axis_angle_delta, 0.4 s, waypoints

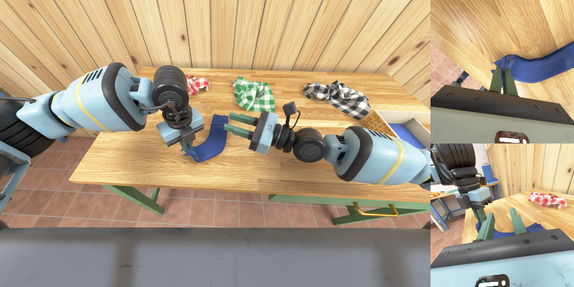R 495 -46 941, 41 91 -3, 91 -41 7, 34. L 458 90 865, 0 0 -100, 58 -82 0, 6. Base. Head 0 55. Camera 203 0 1249, 57 0 -82, 0 -100 0

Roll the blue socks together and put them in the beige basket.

right position: 0.0 0.0 0.0
left position: 3.2 -2.2 3.4; rotation: 0.00 0.01 1.00 14.9; gripper: 0.7
base: 0.0 0.0 0.0
